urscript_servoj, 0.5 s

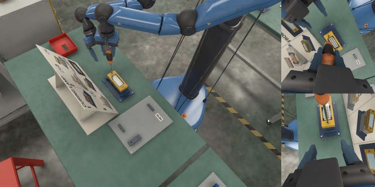R joints 26 21 67 32 -103 -113, 512 -296 952, 0 57 -82, 100 0 0, 68. L joints -43 46 53 0 -98 -93, 520 -202 1072, 0 0 -100, -68 73 -1, 31. Torso joints 845. Base. Camera 844 347 1824, -35 -34 -88, -76 65 5
servoj([0.4499, 0.3628, 1.1735, 0.5583, -1.7916, -1.9647]) # right
rq_move(71) # right
servoj([-0.7575, 0.8045, 0.9178, 0.0023, -1.7178, -1.6314]) # left
rq_move(171) # left
set_torso([0.845])
set_base([0.000, 0.000, 0.0000])

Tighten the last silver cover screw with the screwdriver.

servoj([0.4497, 0.3639, 1.1723, 0.5583, -1.7915, -1.9646]) # right
servoj([-0.7596, 0.8069, 0.9107, 0.0007, -1.7178, -2.0475]) # left
rq_move(254) # left
set_base([0.000, 0.000, -0.0002])
